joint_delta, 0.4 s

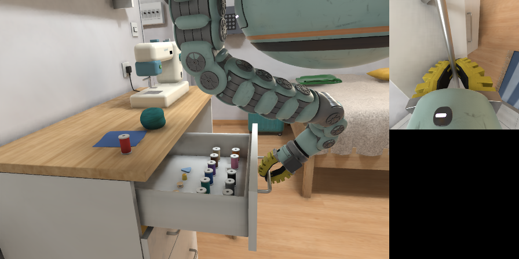R joints 101 5 30 8 85 -38 -58, 99 -145 625, 73 -1 -68, -68 0 -73, 2. Torso joints 493. Camera 129 534 1002, 24 -91 -33, -97 -23 -7

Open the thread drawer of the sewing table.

R492510507489463499469498
